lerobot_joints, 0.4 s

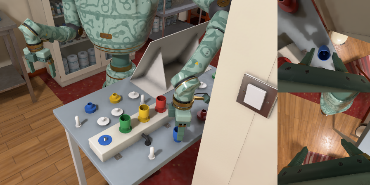R joints 2 -1 3 118 69 -160 67, 332 -250 84, 0 0 -100, 0 100 0, 110. L joints 67 58 -97 76 101 -68 -32, 446 429 48, 0 0 -100, 95 32 0, 58. Torso joints 439. Base. Camera 1072 511 675, -75 -28 -60, -35 94 -1
{"right_j1.pos": 1.9, "right_j2.pos": -1.5, "right_j3.pos": 2.6, "right_j4.pos": 118.2, "right_j5.pos": 68.6, "right_j6.pos": -159.6, "right_j7.pos": 66.9, "right_grip.pos": 100, "left_j1.pos": 66.7, "left_j2.pos": 57.6, "left_j3.pos": -97.1, "left_j4.pos": 75.7, "left_j5.pos": 101.4, "left_j6.pos": -68.2, "left_j7.pos": -31.8, "left_grip.pos": 53, "t1.pos": 439.4, "forward.pos": 0.0, "left.pos": 0.0, "turn_left.pos": 0.0}

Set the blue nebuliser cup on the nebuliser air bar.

{"right_j1.pos": 1.9, "right_j2.pos": -1.5, "right_j3.pos": 2.6, "right_j4.pos": 118.2, "right_j5.pos": 68.6, "right_j6.pos": -159.6, "right_j7.pos": 66.9, "right_grip.pos": 100, "left_j1.pos": 65.1, "left_j2.pos": 56.4, "left_j3.pos": -96.9, "left_j4.pos": 73.5, "left_j5.pos": 100.7, "left_j6.pos": -66.3, "left_j7.pos": -33.2, "left_grip.pos": 53, "t1.pos": 439.4, "forward.pos": 0.0, "left.pos": 0.0, "turn_left.pos": 0.0}
